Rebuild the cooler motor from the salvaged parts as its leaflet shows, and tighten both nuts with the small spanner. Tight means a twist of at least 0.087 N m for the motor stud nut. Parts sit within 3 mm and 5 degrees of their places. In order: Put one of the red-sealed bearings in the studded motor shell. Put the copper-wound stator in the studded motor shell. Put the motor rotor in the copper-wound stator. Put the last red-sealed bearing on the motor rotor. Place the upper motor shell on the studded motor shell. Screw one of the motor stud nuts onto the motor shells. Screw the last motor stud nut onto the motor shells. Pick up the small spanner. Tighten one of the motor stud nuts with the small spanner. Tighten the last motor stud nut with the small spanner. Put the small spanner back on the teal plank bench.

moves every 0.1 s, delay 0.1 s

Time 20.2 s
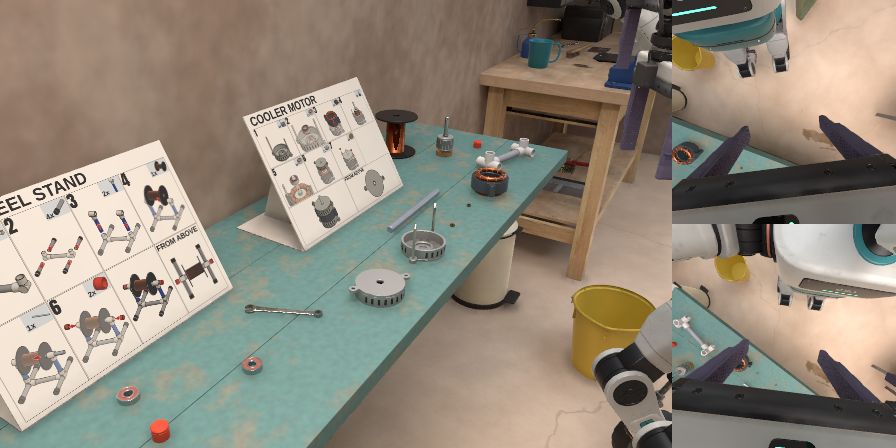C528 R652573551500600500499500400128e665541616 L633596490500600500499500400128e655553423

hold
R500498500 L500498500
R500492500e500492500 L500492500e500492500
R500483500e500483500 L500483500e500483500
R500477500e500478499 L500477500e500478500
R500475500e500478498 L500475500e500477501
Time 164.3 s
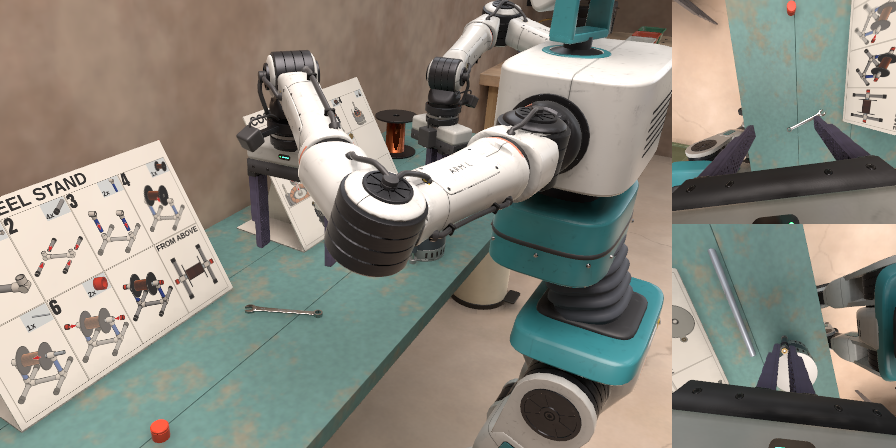C528 R552636534499600500553500415015e592555597 L486617446500600500411500547108e510569378

hold
R499500500501501500500
R499500500501514499500e497495497
R499500500500531499500
R499500500500544500500
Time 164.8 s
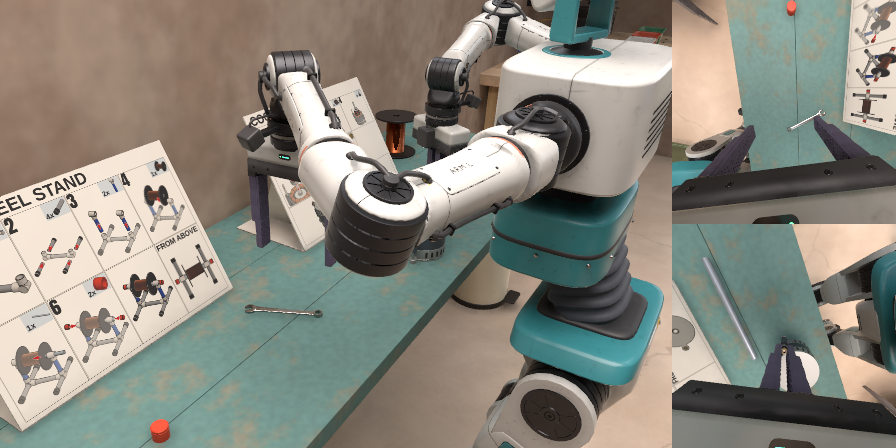C528 R552636534500600501539500408009e591554596 L486617446500600500411500547108e510569378

R499500500500551501500e501493499
R499500500500554501500
R499500500500556500500
R499500500500556500500e500493498
R499500500500555500500
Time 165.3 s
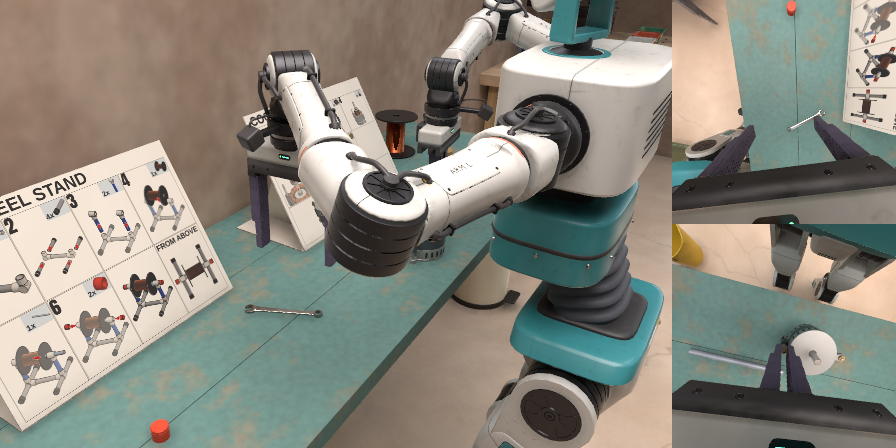C528 R552636534501600500445501417009e591552596 L486617446500600500411500547108e510569378

R499500500500555501500
R499500500500555501500e500491496
R499500500500555500500
R499500500500556500500
R499500500500556501500
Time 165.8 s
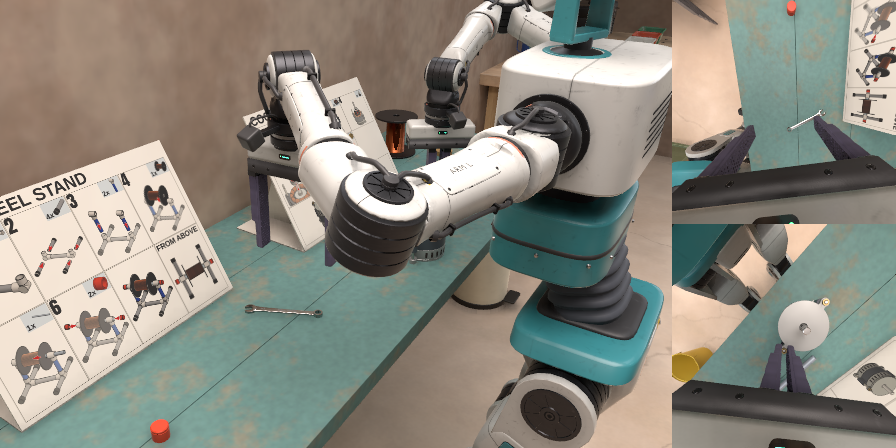C528 R552636534501600500400501506009e591547594 L486617446500600500411500547108e510569378

R499500500501555501500e500491497
R499500500501555500500
R499501500500555500500e500490495
R499501500500555501500
R499501500500555501500
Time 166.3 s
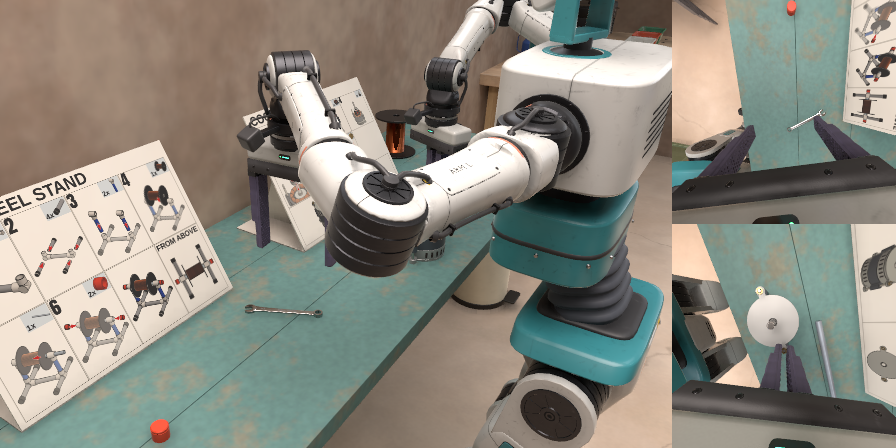C528 R553637534501600500455500589009e591543593 L486617446500600500411500547108e510569378

R499501500500555501500
R499501500500556500500e499488493
R499501500501556500500
R499501500501555500500
R499501500500555501500
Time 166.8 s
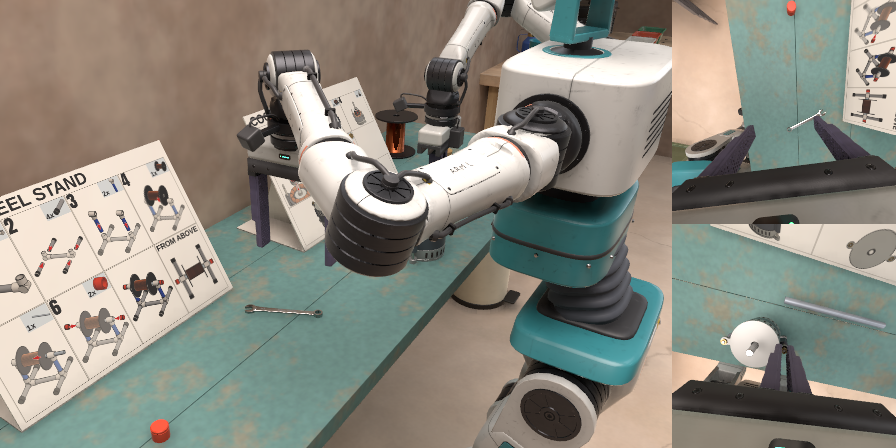C528 R553637534501600500555499583009e591537590 L486617446500600500411500547108e510569378

R499501500500555501500
R499501501501551500500e499487491
R499501501501544500500
R499501501500528500500
hold
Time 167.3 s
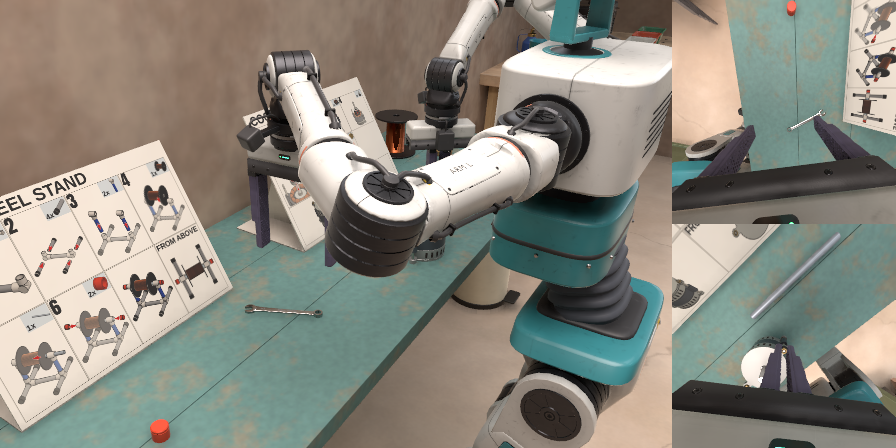C528 R552637534501600500600499507009e591532586 L486617446500600500411500547108e510569378

R499500501500502501500
hold
hold
R499500501501499500506
hold
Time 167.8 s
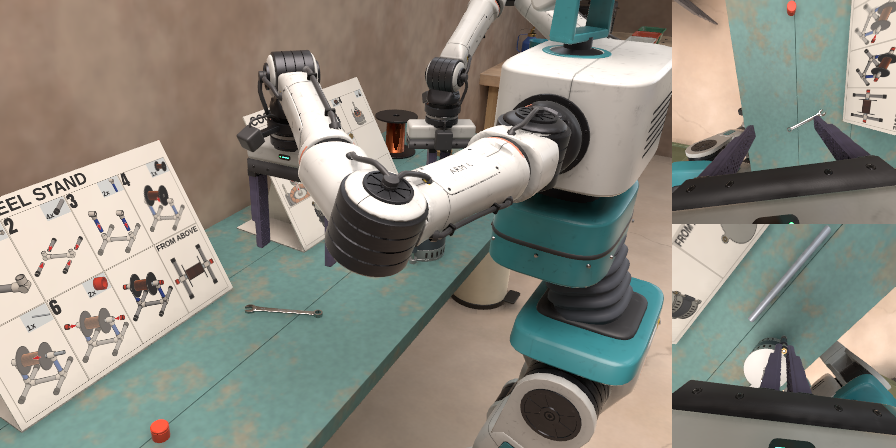C528 R552637534500600500600500502009e592531586 L486617446500600500411500547108e510569378

hold
hold
R501501500500499500500
R501501499500486500500
R500500500500469500500
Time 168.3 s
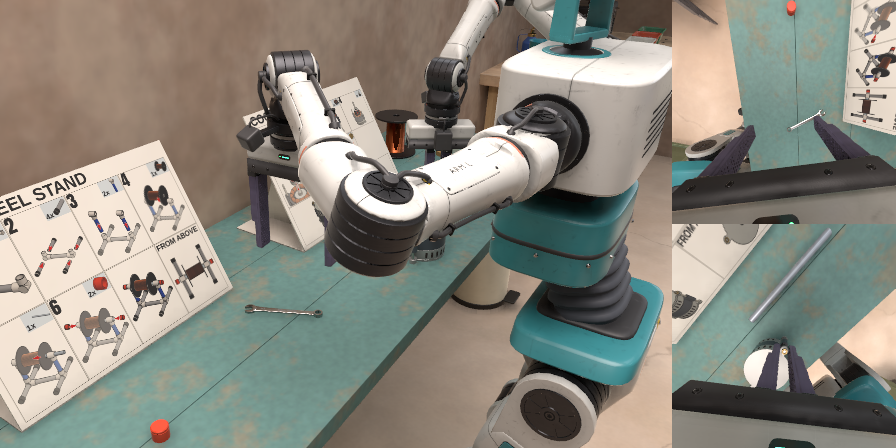C528 R552637534500600501600500506015e591531586 L486617446500600500411500547108e510569378

R500500500500455500500
R500500500500448500500
R500500500500446500500e500509506
R500500500500445499500
R500500500500444500500
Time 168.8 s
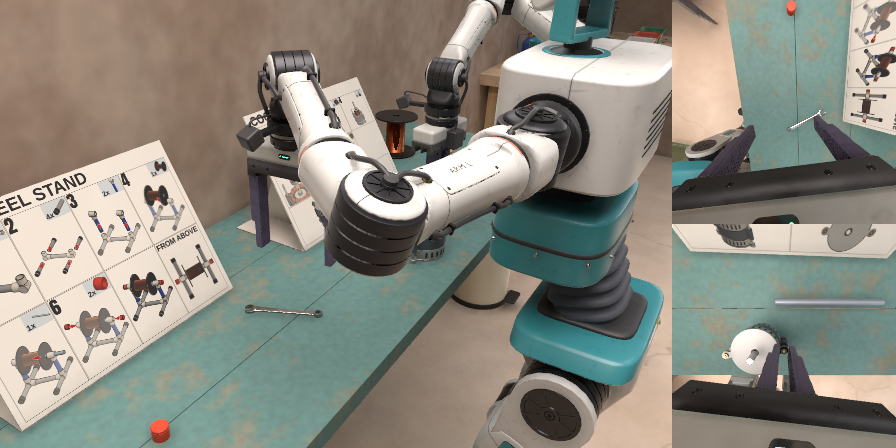C528 R552637534500600500558500582015e591536589 L486617446500600500411500547108e510568378

R500500500500445500500
R500500500500445500500
R500500500500445500500e500508503
R500501500500445500500
R500500500500445499500
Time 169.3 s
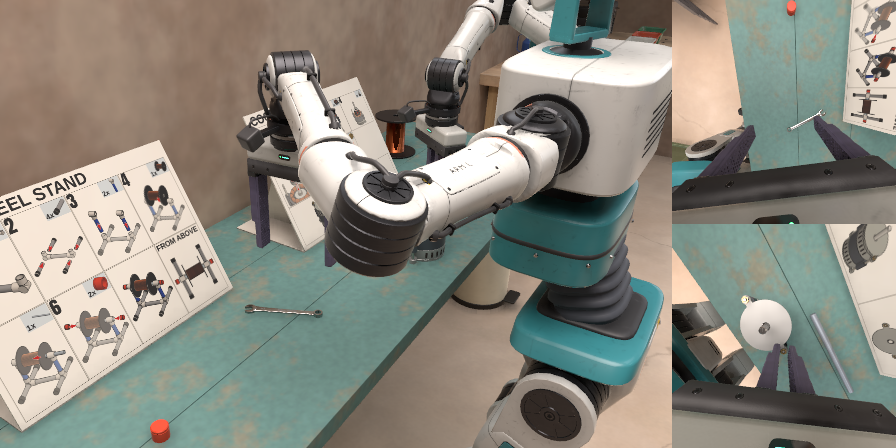C528 R552637534500600501458499591015e591542592 L486617446500600500411500547108e510569378

R500500500500444499500e499507503
R500500500500444500500
R500500499500445500500
R500500500500445500500
R500500500500445500500e500506502
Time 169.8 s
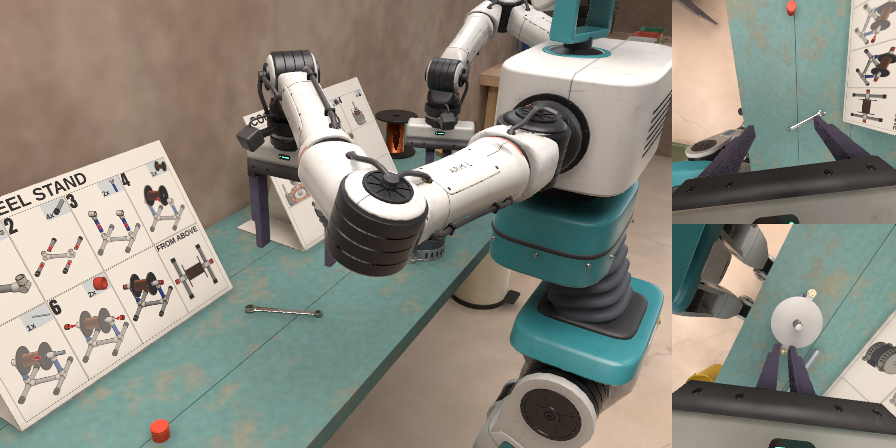C528 R552637534500600501400500509015e591547594 L486617446500600500411500547108e510568378

R500500500500445499500
R500500500500445499500
R500501500500445500500e500505501
R500500500500444500500
R500500500500444500500
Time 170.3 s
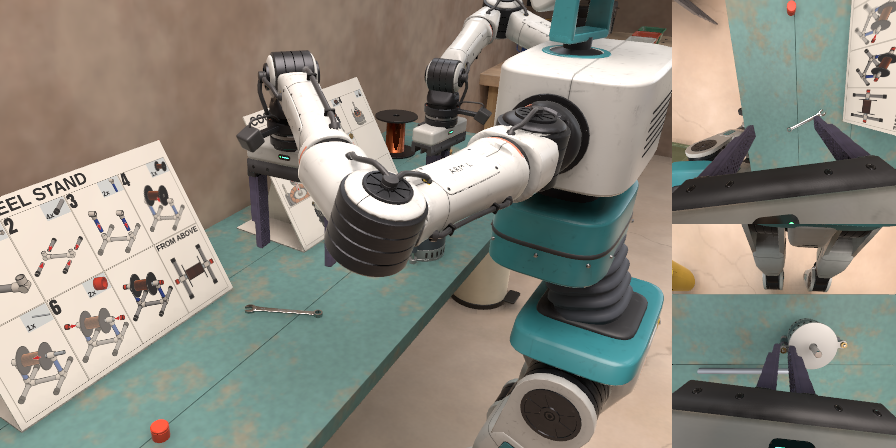C528 R552637534500600500442500418015e591550595 L486617446500600500411500547108e510569378

R500500500500445500500
R500500500501445500500e499504501
R500500500501449500500
R500500500500456499500
R500500500500472499500
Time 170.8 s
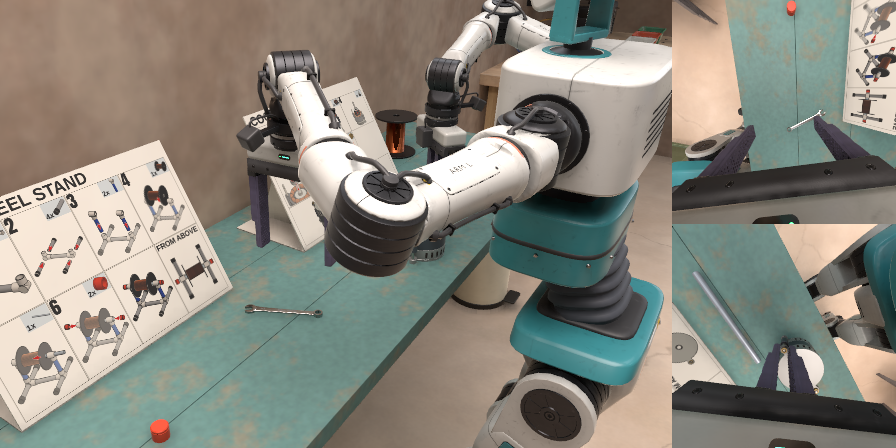C528 R552637534500600501538501407015e591554596 L486617446500600500411500547108e510569378

R500500500
hold
hold
R500500500500500500493
hold
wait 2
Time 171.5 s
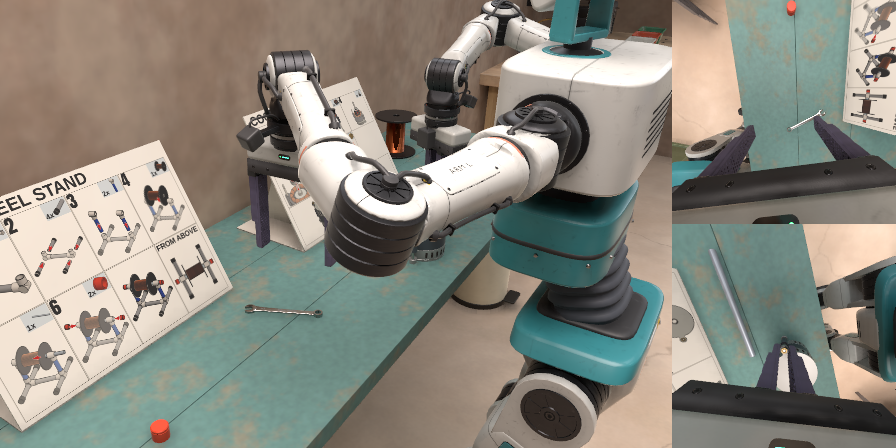C528 R552637534500600501553500415015e591555596 L486617446500600500411500547108e510569378

hold
hold
R500500500500507500500
R500500500500523501500e502496501
R500500500499538501500
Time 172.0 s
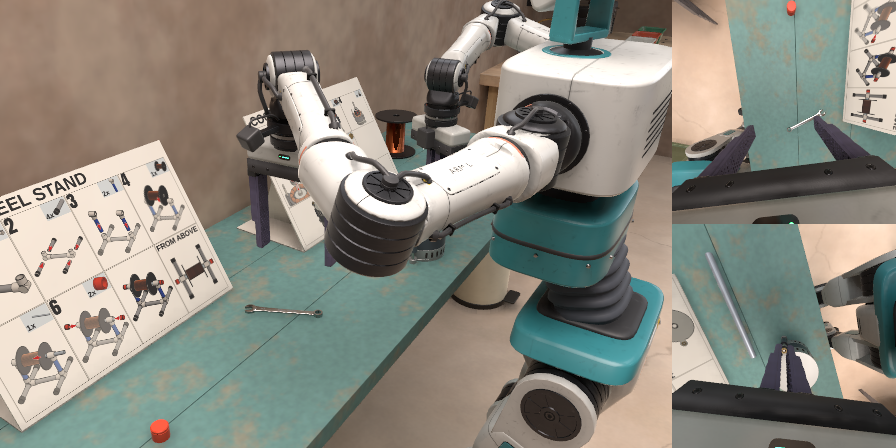C528 R552637534500600501545500411009e591555596 L486617446500600500411500547108e510569378

R500500500499548500500e501493498
R500500500500553500500
R500500499500555500500
R500500499499555500500
R500500499499555500500e500494498
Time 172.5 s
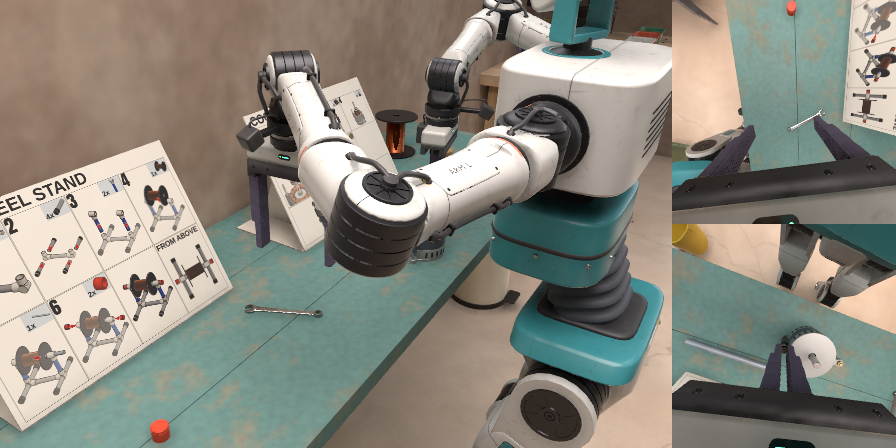C528 R552637534500600500454500411009e591552596 L486617446500600500411500547108e510569378

R500500499500555500500
R500500499500556500500
R499500499499556500500e501493498
R499500499499555501500
R499500498499555501500
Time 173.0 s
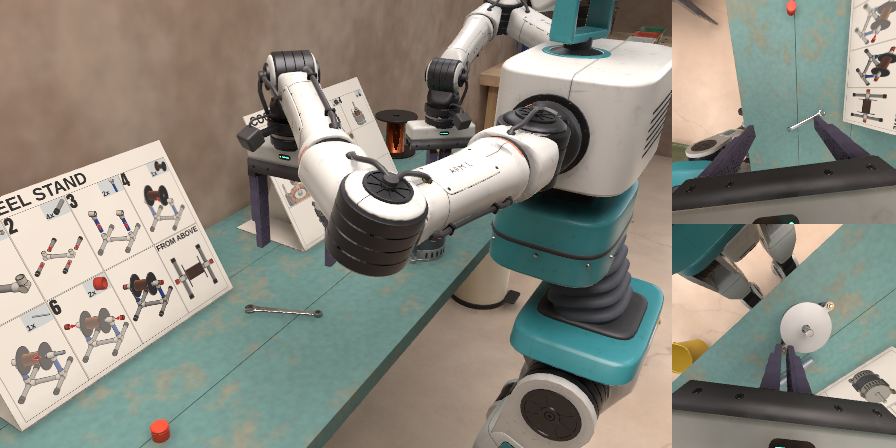C528 R552637534500600500400500496009e591548595 L486617446500600500412500547108e510569378

R499500498499555500500
R499500498499555500500e499491496
R499500499500555501500
R498500499500555501500
R498500499499556501500
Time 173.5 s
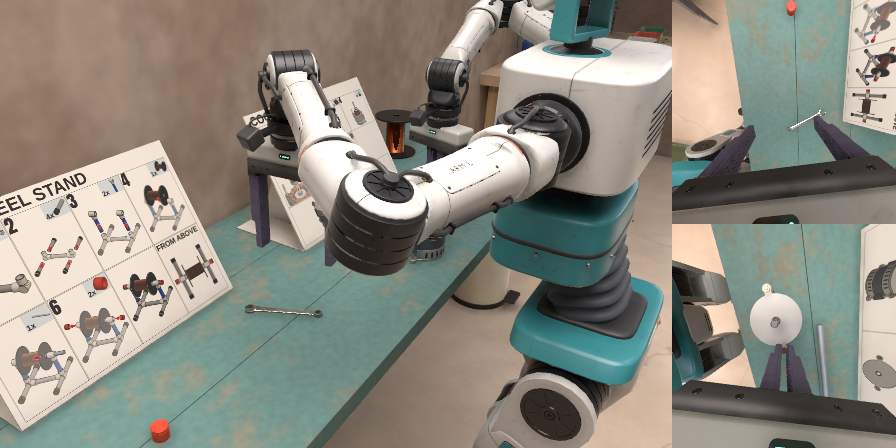C528 R553637534500600501446500584009e591544593 L486617446500600500411500547108e510568378

R498500499499556501500e501490495
R498500499500555500500
R498501499500555500500
R498501500500555501500
R498501500500555501500e500488493
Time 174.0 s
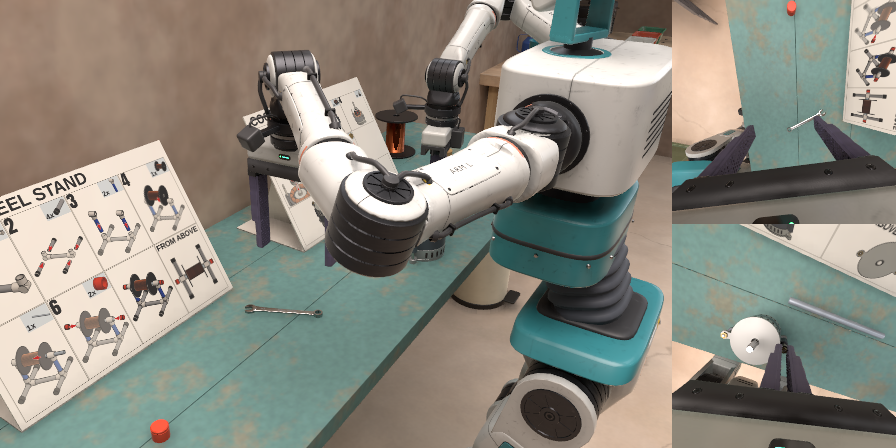C528 R553637534500600500546500589009e591539591 L486617446500600500411500547108e510569378

R498501500500556501500
R498501500500554501500
R498501500500548500500
R499501500500536500500
R499500500500519501500
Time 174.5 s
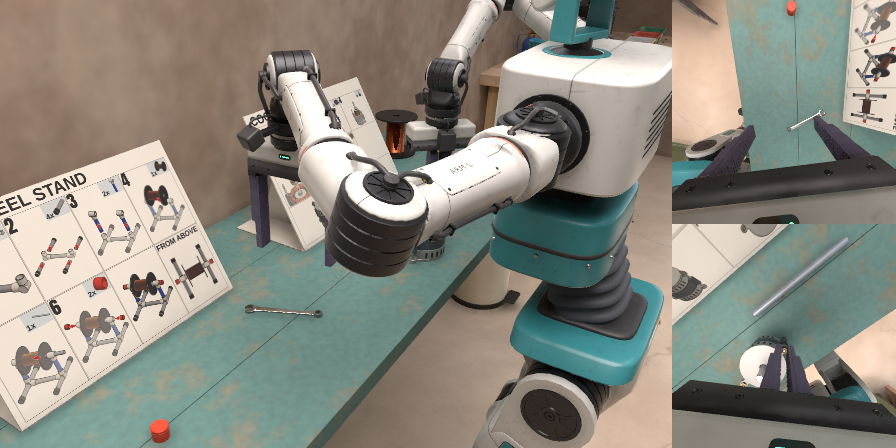C528 R552637534500600500599500513009e591534587 L486617446500600500411500547108e510569378

hold
hold
R499500500500499500506
hold
hold
hold
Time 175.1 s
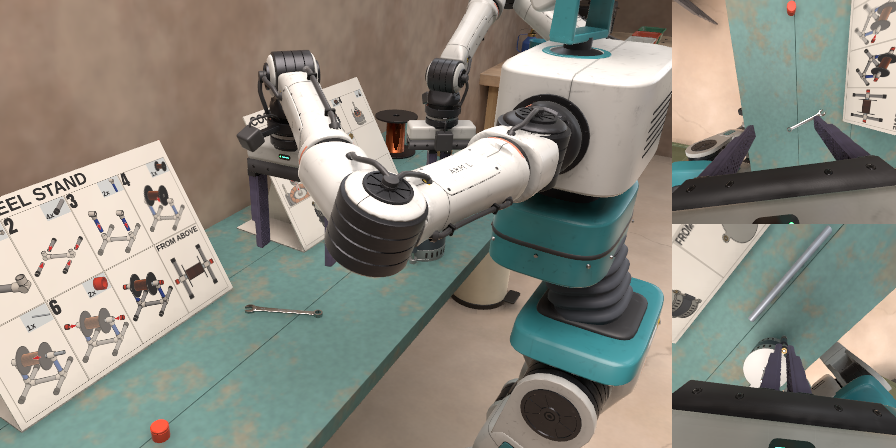C528 R552637534500600500600500503015e591533587 L486617446500600500411500547108e510569378

R500501500500499500500
R500501500500486500500
R500500501500469500500e500505504
R500499501500456500500
R500500500500449500500
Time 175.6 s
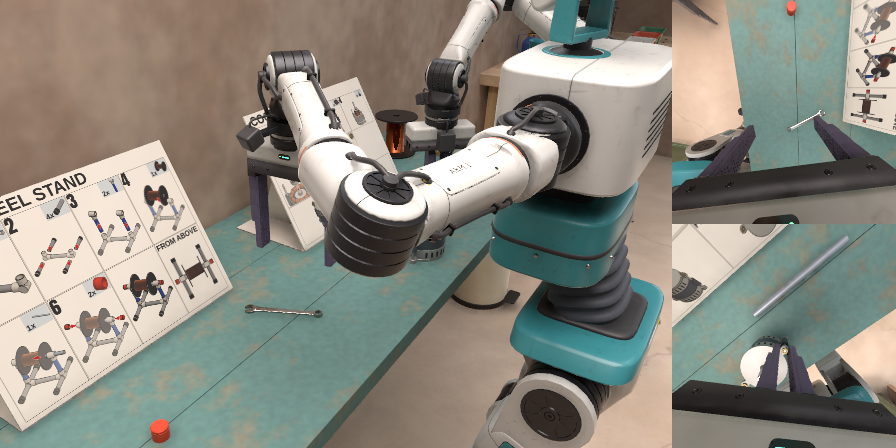C528 R552637534500600500597500526015e591534588 L486617446500600500411500547108e510568378

R500500500500446500500
R500500500500445500500
R500500500500444500500e500508504
R500500500500444500500
R500500500500445500500
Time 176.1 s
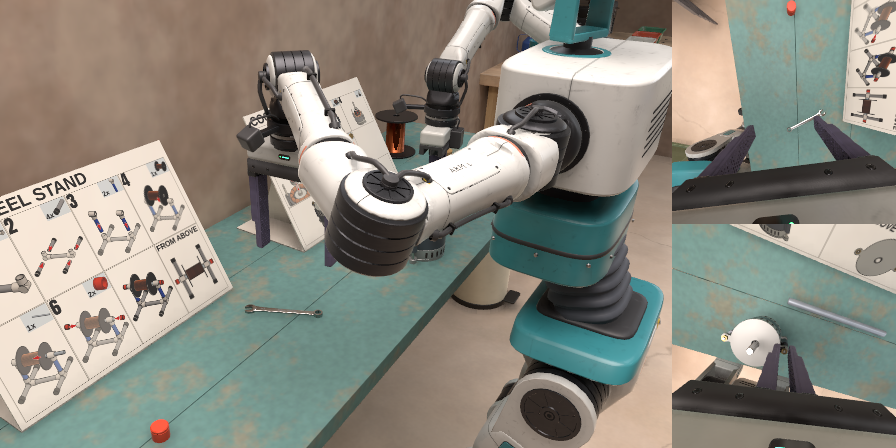C528 R552637534500600500529500596015e591540591 L486617446500600500411500547108e510568378

R500500500500445500500
R500500500500445500500e500507503
R500500500500445500500
R500500500500445500500
R500500500500445500500
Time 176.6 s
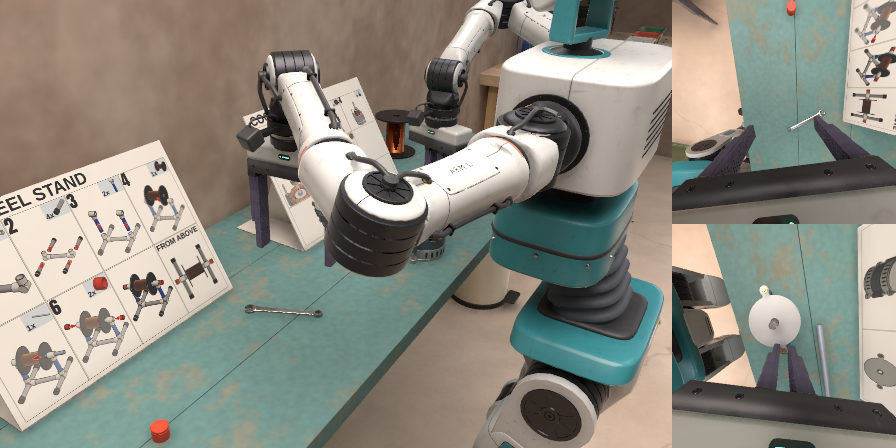C528 R552637534500600500432500573015e591545593 L486617446500600500411500547108e510569378

R500500500500444500500e500506503
R501500500500444500500
R500500499500445500500
R500500500500445500500e500506502
R500500500500445500500
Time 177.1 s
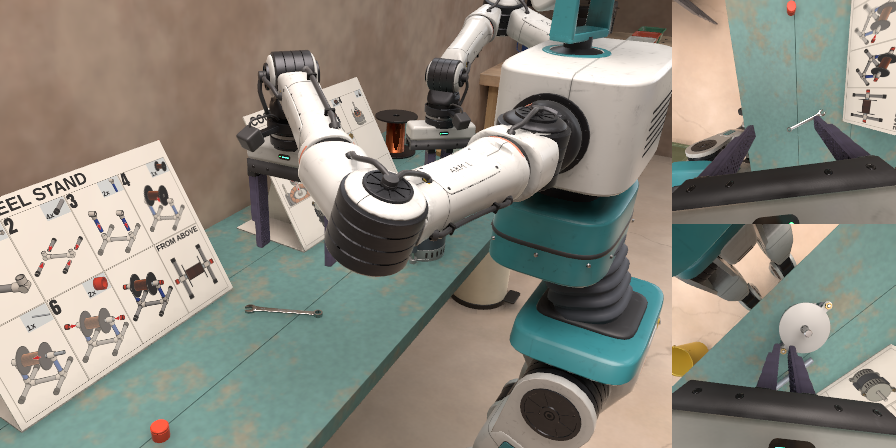C528 R552637534500600500403500478015e591549595 L486617446500600500411500547108e510568378

R500500500500445500500
R500500500500445500500e500505501
R500500500500445500500
R500500500500444500500
R500500500500445500500e499503500
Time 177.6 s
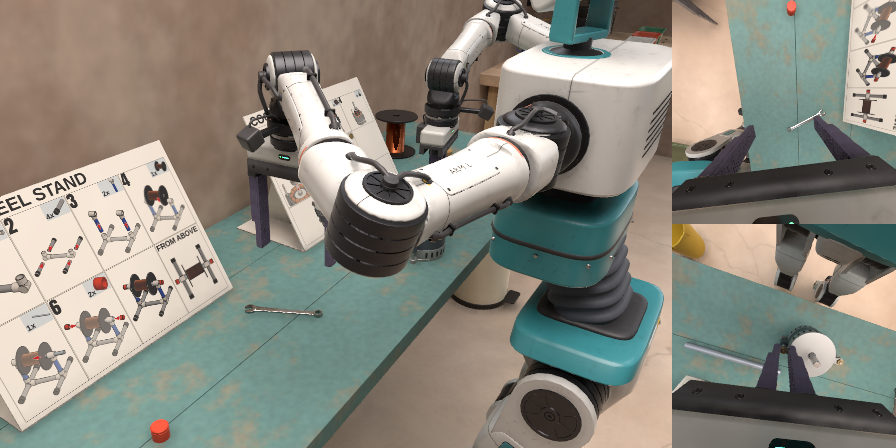C528 R552637534500600500470500405015e591553596 L486617446500600500411500547108e510569378

R500500500500450500500
R500500500500456500500
R500500500500472500500
R500500500500489501500
R500500500
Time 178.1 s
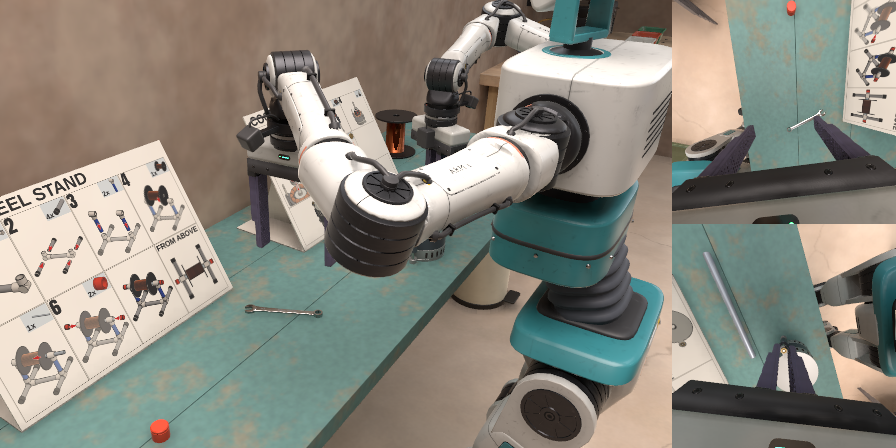C528 R552637534500600499551499414015e591555597 L486617446500600500411500547108e510569378

hold
R500500500500500500493
hold
hold
hold
R500500500500502500500
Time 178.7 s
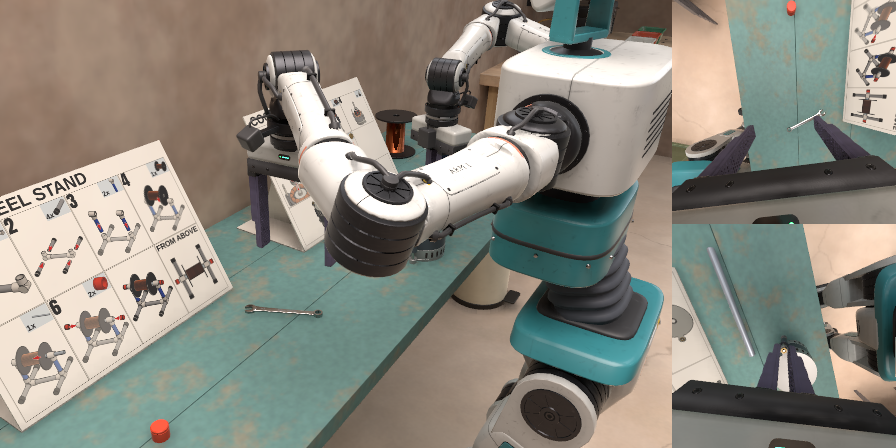C528 R552637534500600499553500415009e592555597 L486617446500600500411500547108e510569378

R500500500501515500500
R500500500501531499500
R500500500500543499500e498495497
R500500500500551500500
R500500500500555500500
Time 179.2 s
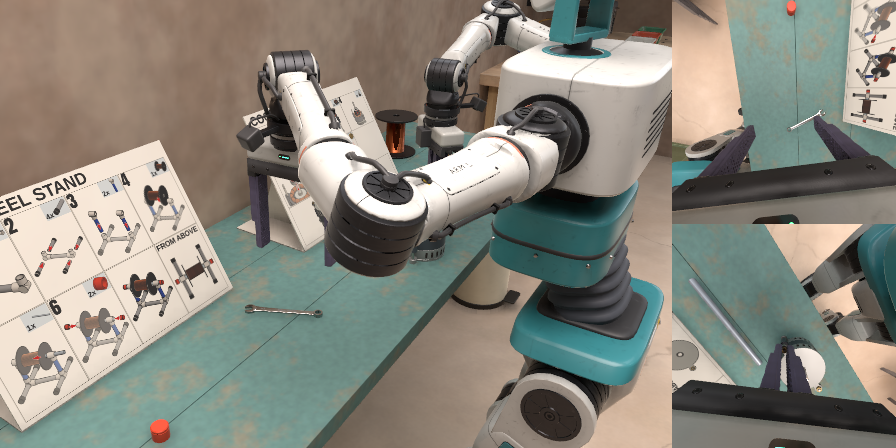C528 R552637534501600500515500401009e591554596 L486617446500600500411500547108e510569378

R500500500500556500500e500494498
R500500499500555500500
R500500499500555500500
R500500499500555500500e500492497
R500500499500555501500
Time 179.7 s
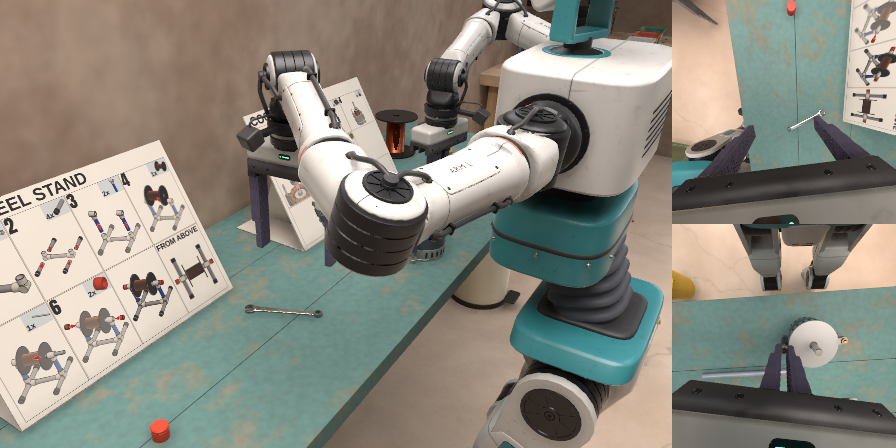C528 R552637534501600500422501437009e591551596 L486617446500600500411500547108e510569378

R499500499500556501500
R499500499500556500500e499493497
R499500499500555500500
R499500499500555501500
R499500499500555501500e501490497
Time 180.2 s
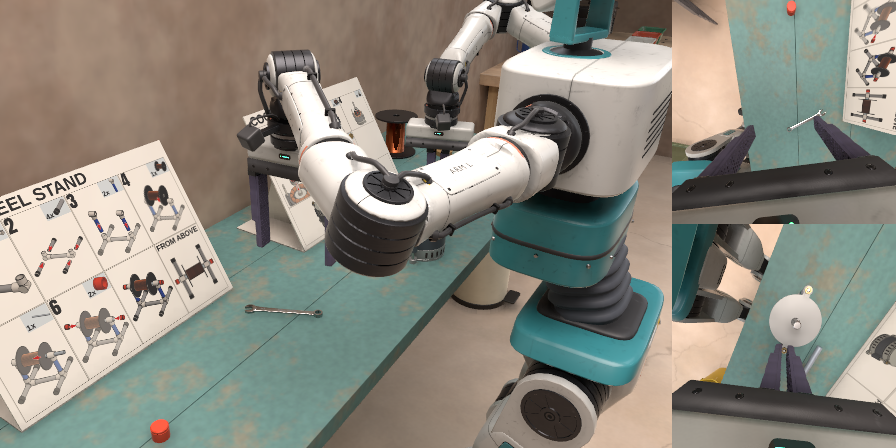C528 R553637534501600501407501536009e591547594 L486617446500600500411500547108e510569378

R499500499500555501500
R498500499500555501500
R498500499500556501500
R498500499500556501500e500490496
R498500500500555501500
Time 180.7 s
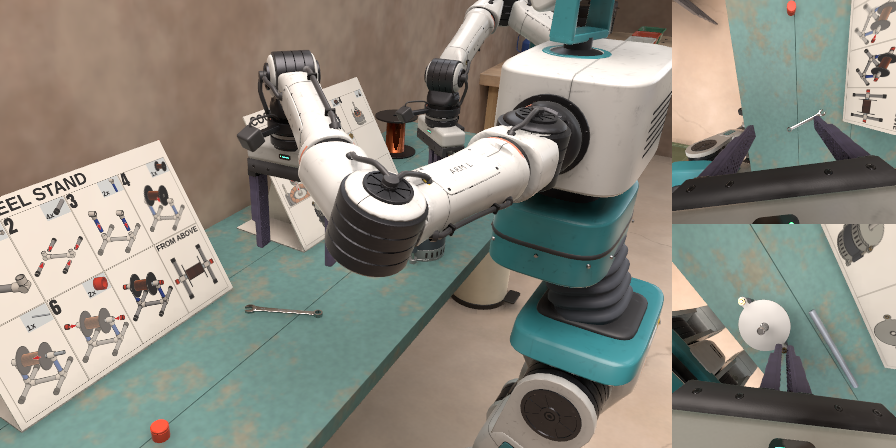C528 R553637534501600501485499599009e591542592 L486617446500600500412500547108e510569378

R498500500500555501500
R498500500500555501500e500488492
R498500500501555501500
R498500500501555501500
R498500500500551501500
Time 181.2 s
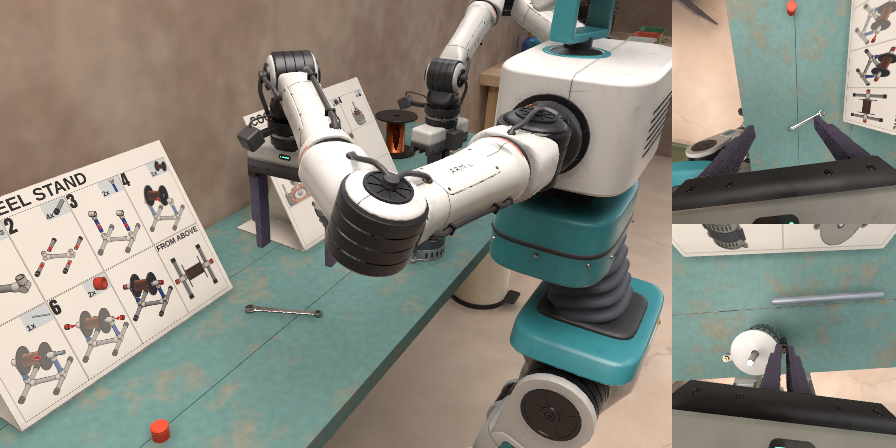C528 R553637534501600500578499563009e591536589 L486617446500600500411500547108e510569378

R499500500500544501500
R499500501500528500500
R499500501500511500500
hold
hold
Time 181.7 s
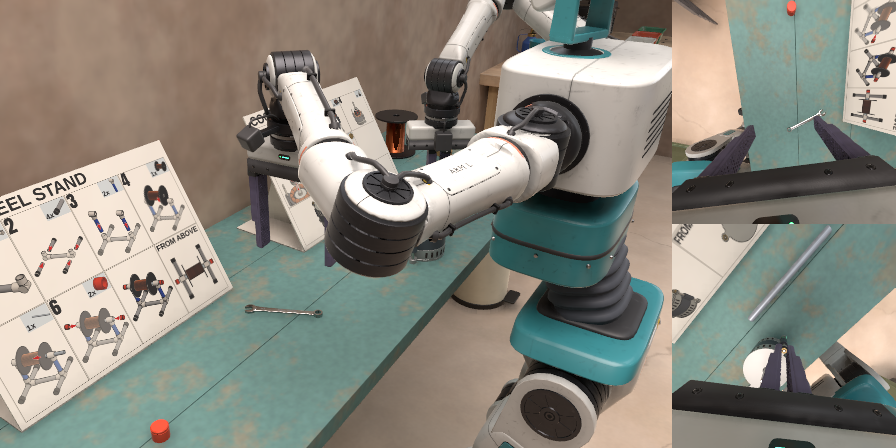C528 R552637534501600500600499503009e591533587 L486617446500600500411500547108e510569378

R499500501501499500506
hold
hold
hold
R500500500500493501500
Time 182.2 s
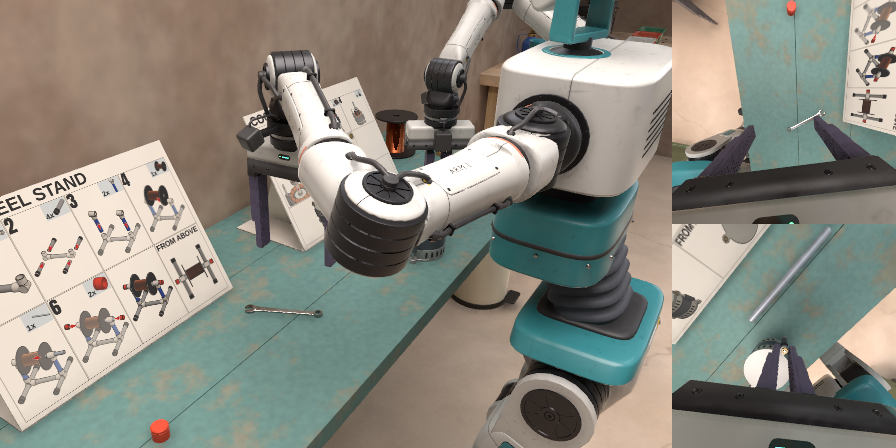C528 R552637534501600501600499503015e591533586 L486617446500600500411500547108e510569378

R500500499500477501500
R500500499500462500500
R500500500500452500500e500508505
R500501501500447500500
R500500500500445500500
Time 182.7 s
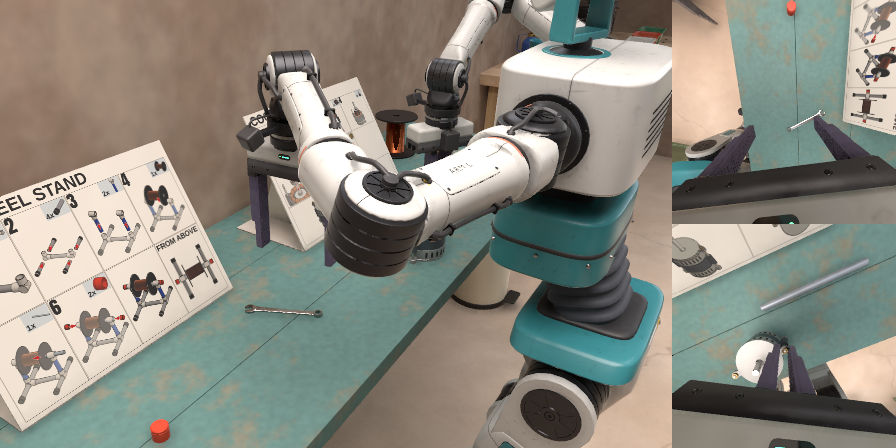C528 R552637534500600501586500552015e591536588 L486617446500600500411500547108e510569378

R500500500500445500500
R500500500501445500500
R500500500501444500500e499507503
R501500500500444499500
R500500500500445499500
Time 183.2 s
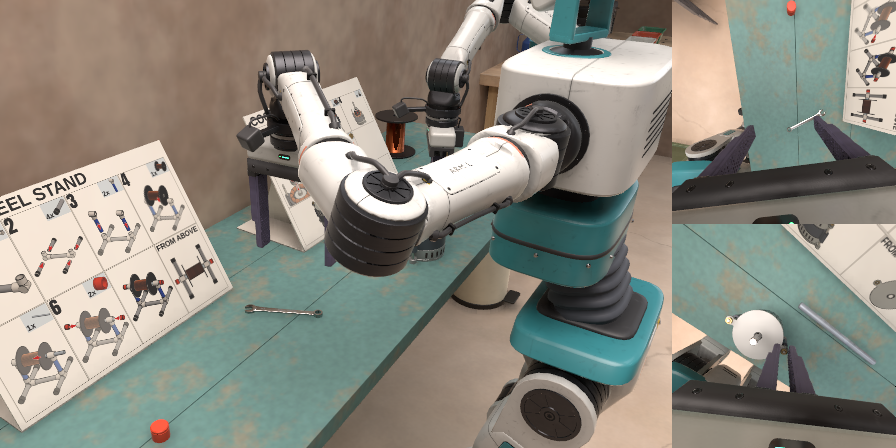C528 R552637534499600501498499600015e591541592 L486617446500600500411500547108e510568378

R500501500500445500500
R500500500500445500500e501506503
R500500500500445500500
R500500500500445500500
R500500500501445500500
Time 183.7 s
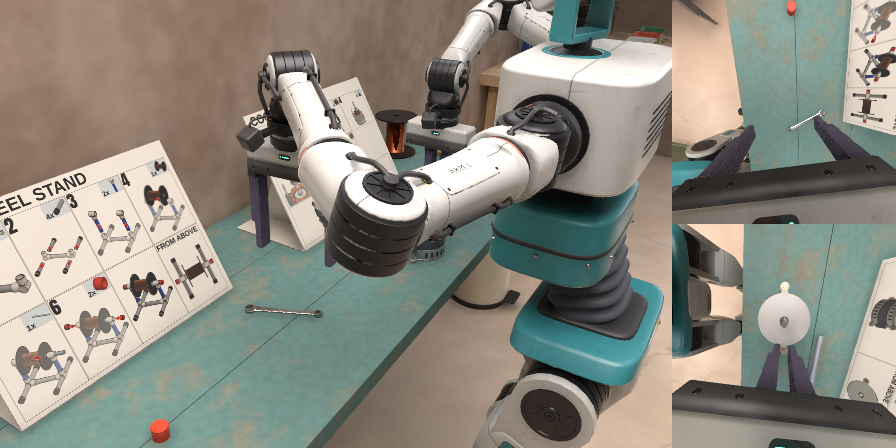C528 R552637534499600500413499549015e591546594 L486617446500600500411500547108e510569378

R500500500501444500500e499505501
R500500499500444499500
R500500500500445499500
R500500501501445500500e500505502
R500500500501445500500
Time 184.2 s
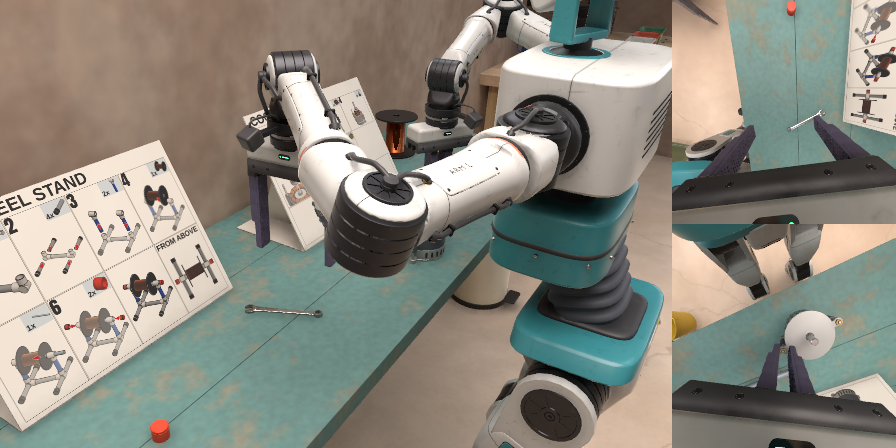C528 R552637534500600500414500448015e591550595 L486617446500600500411500547108e510569378

R500500500500445499500
R500501500500445499500e500504501
R500500500500445500500
R500500500501446500500
R500500500501452500500
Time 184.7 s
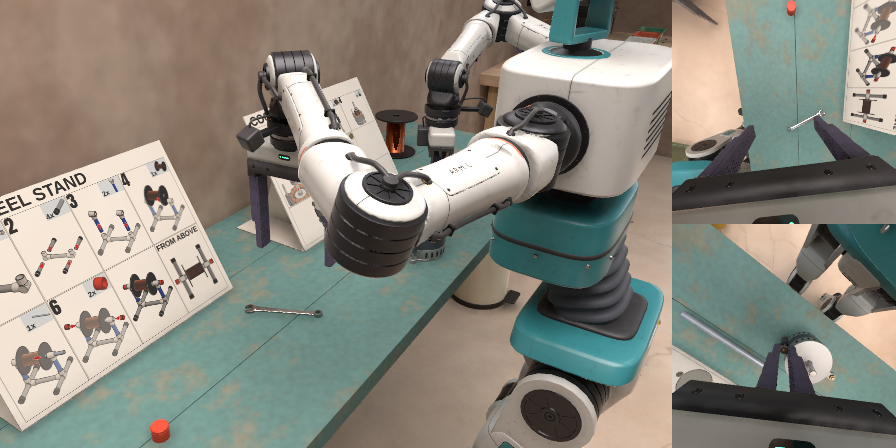C528 R552637534500600500511500401015e591554596 L486617446500600500411500547108e510569378

R500500500500463500500
R500500500500481500500
hold
hold
R500500500500500500493
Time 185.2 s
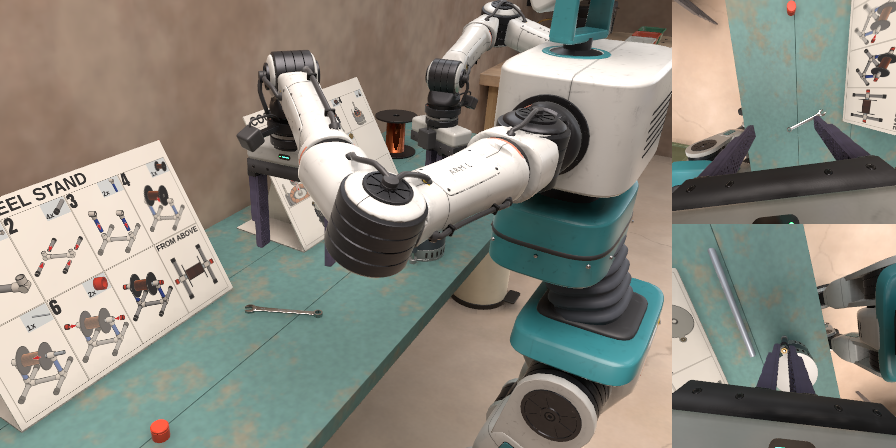C528 R552637534500600501553501415015e591555597 L486617446500600500411500547108e510569378

hold
hold
hold
R500500500500502500500
R500500500500514500500e500495499
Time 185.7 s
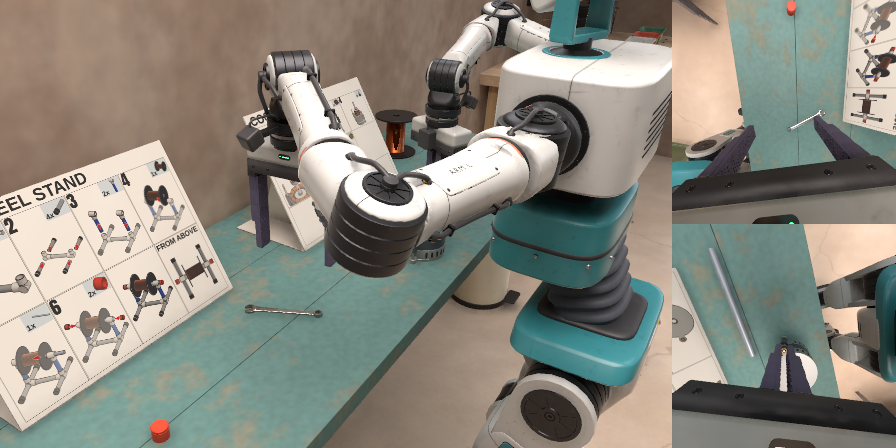C528 R552637534500600501553501415009e591555597 L486617446500600500411500547108e510569378

R500500500499531500500
R500500500499544500500
R500500500500551499500e499494498
R500500500500555499500
R500500499500556500500
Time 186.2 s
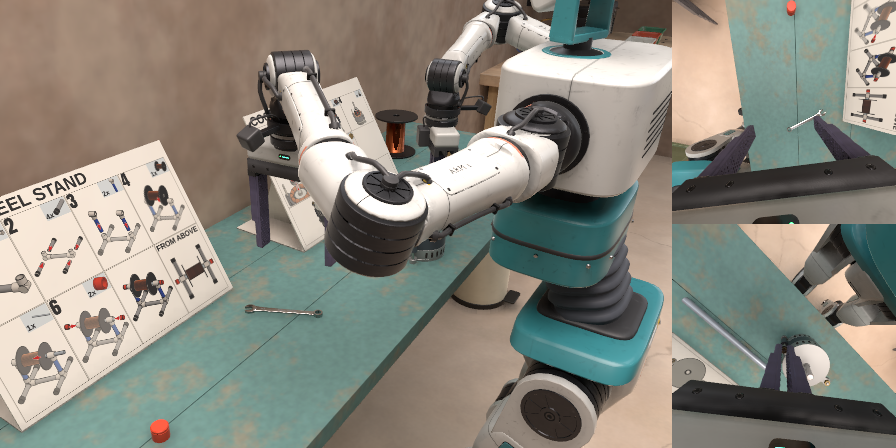C528 R552637534500600500494500400009e591553596 L486617446500600500412500547108e510569378

R500500499500555501500
R500500499500555500500e500492498
R500500499499555500500
R500500499499555500500
R499500499500555500500e500493498
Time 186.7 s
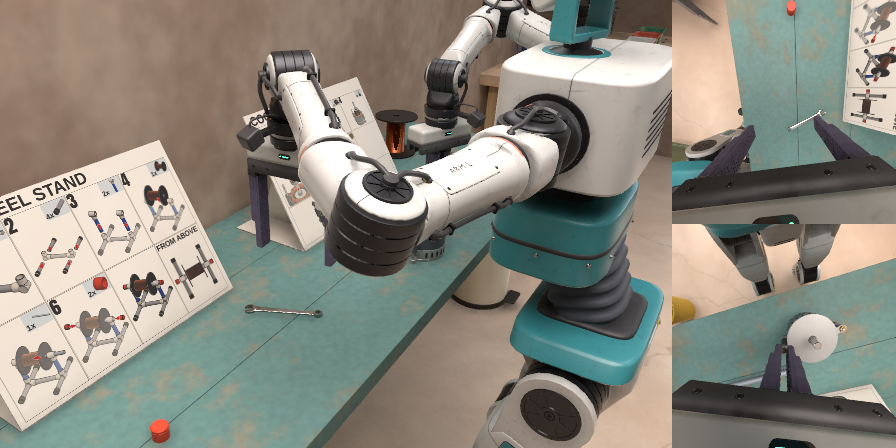C528 R552637534500600500411501455009e591549595 L486617446500600500411500547108e510569378

R499500499500556500500
R499500499500556501500
R499500499500555501500e500490496
R499500499500555501500
R499500499500555501500
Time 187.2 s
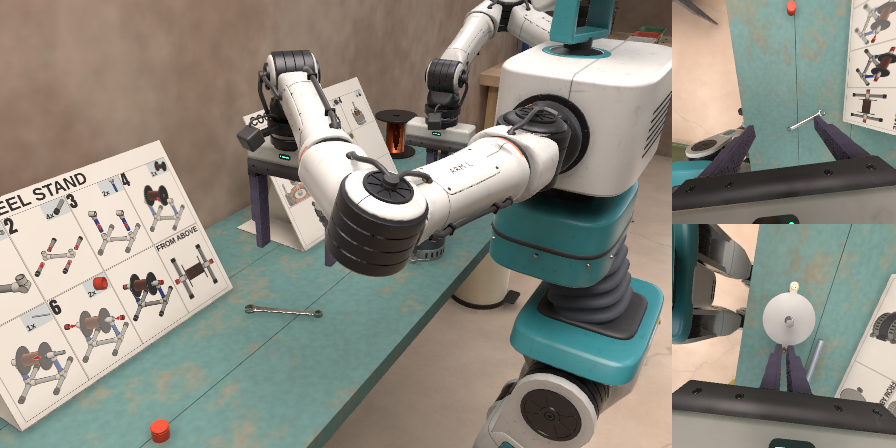C528 R553637534500600500416500555009e591545594 L486617446500600500411500547108e510569378

R498500499499555501500
R498500499500555500500e500491496
R498500499500556500500
R498500499500556501500
R498500500500555501500e500488494
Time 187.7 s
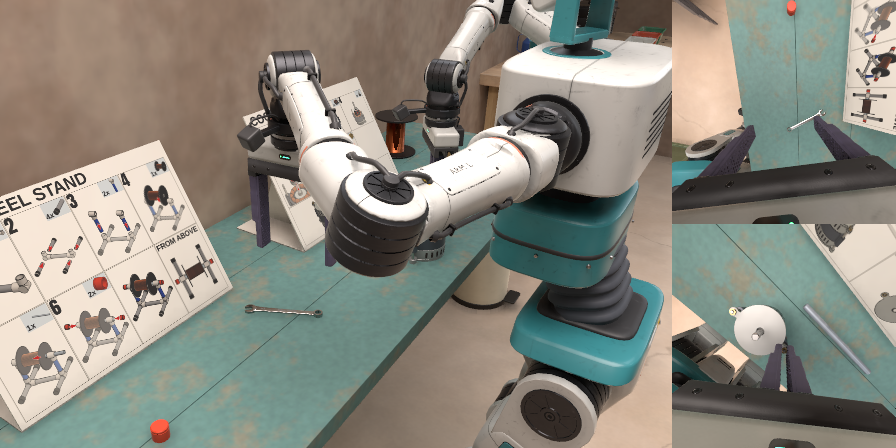C528 R553637534501600500506500600009e591541591 L486617446500600500411500547108e510569378

R498500500500555501500
R498500500500555501500
R498500500500555500500
R499500500501551500500
R499500500501544500500e499488491
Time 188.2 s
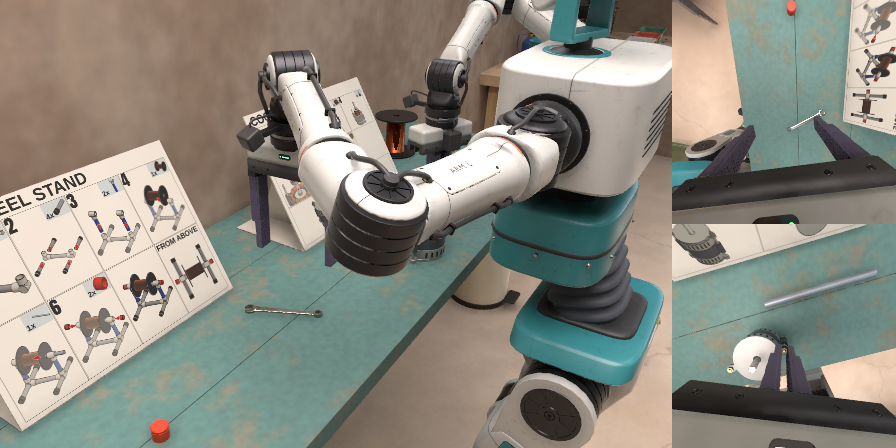C528 R553637534501600499589500545009e591536589 L486617446500600500411500547108e510568378

R499500500500528501500
hold
R499500500500502500500
hold
R499500500500500500511
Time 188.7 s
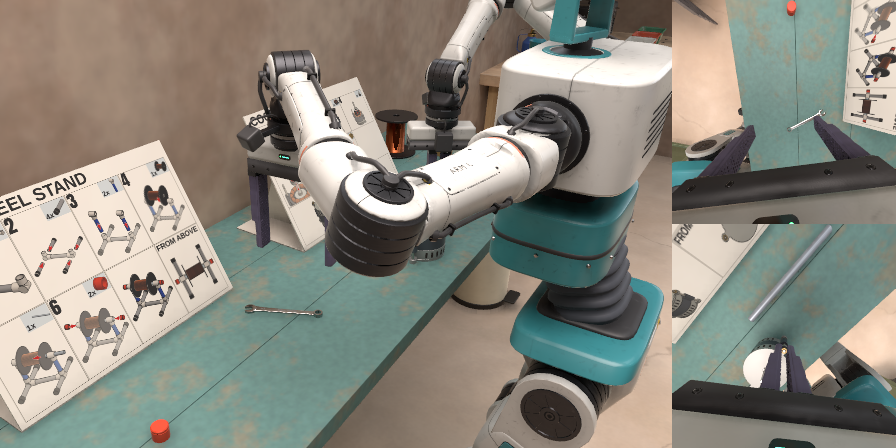C528 R552637534500600500600500503009e591532586 L486617446500600500411500547108e510569378

hold
hold
hold
hold
hold
hold
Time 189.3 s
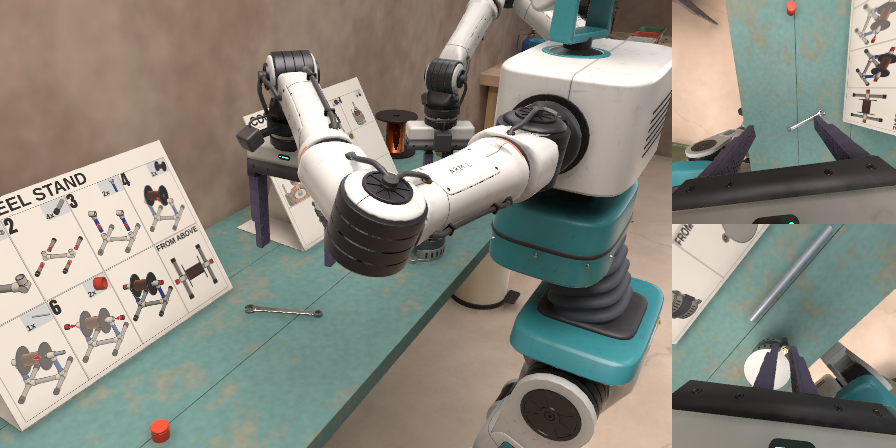C528 R552637534500600500600500503020e591532586 L486617446500600500411500547108e510569378

hold
R502489502 L498507505500509500460
R504479507 L496516512500519500460
R513480522 L494524518500529500460
R524486538 L493530523500537500460
R530488546 L493533525500541500460
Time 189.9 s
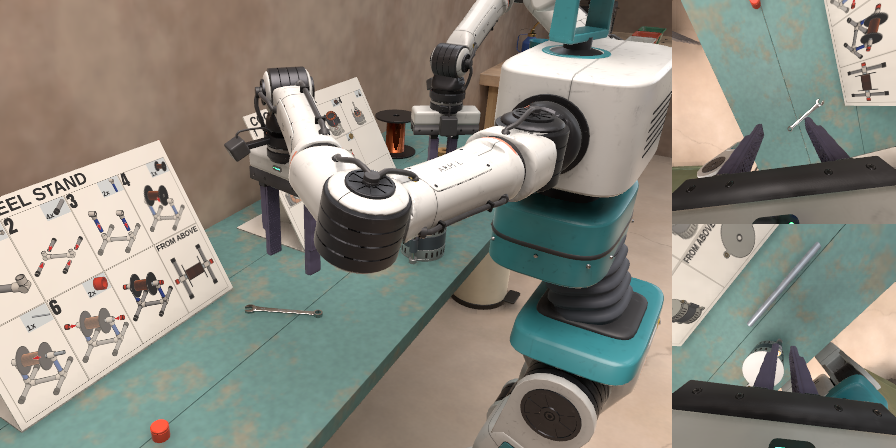C528 R556630541500600500600500503020e599530590 L484625452501600500432500573069e507569381

R531489548 L492534525501542501460
R531490549e563511519 L492533524501541501460
R531490549e563522516 L493530522501538501460
R531489549e563533514 L494524517500529501480
R532489550e559541509 L496516512500519500500
